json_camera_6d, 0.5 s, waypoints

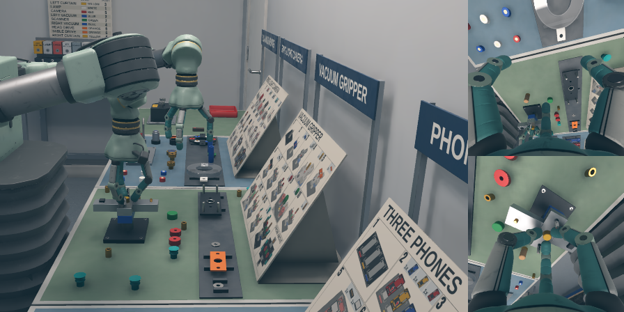R -243 90 1183, -4 96 28, -100 -2 -8, 17, tips 0 -15 146, 15 9 146, -15 9 146. L -134 -49 1453, -4 96 29, 93 -7 35, 120, tips 0 68 146, 59 -34 147, -59 -34 146. Base. Camera 523, 4 -96 -28
{"right": {"position": [-0.243, 0.090, 1.183], "rotation": [0.072, 0.288, -0.955, -0.996, -0.022, -0.082], "gripper": 0.017, "thumb": [0.000, -0.015, 0.146], "index": [0.015, 0.009, 0.146], "middle": [-0.015, 0.009, 0.146]}, "left": {"position": [-0.134, -0.049, 1.453], "rotation": [-0.356, -0.282, 0.891, 0.934, -0.070, 0.351], "gripper": 0.120, "thumb": [0.000, 0.068, 0.146], "index": [0.059, -0.034, 0.147], "middle": [-0.059, -0.034, 0.146]}, "base": [0.000, 0.000, 0.000]}

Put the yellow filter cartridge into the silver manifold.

{"right": {"position": [-0.223, 0.059, 1.163], "rotation": [0.193, 0.284, -0.939, -0.980, 0.019, -0.196], "gripper": 0.020, "thumb": [0.000, -0.017, 0.146], "index": [0.015, 0.009, 0.146], "middle": [-0.015, 0.009, 0.146]}, "left": {"position": [-0.134, -0.049, 1.453], "rotation": [-0.356, -0.283, 0.891, 0.934, -0.070, 0.350], "gripper": 0.120, "thumb": [0.000, 0.068, 0.146], "index": [0.059, -0.034, 0.147], "middle": [-0.059, -0.034, 0.146]}, "base": [0.000, 0.000, 0.000]}
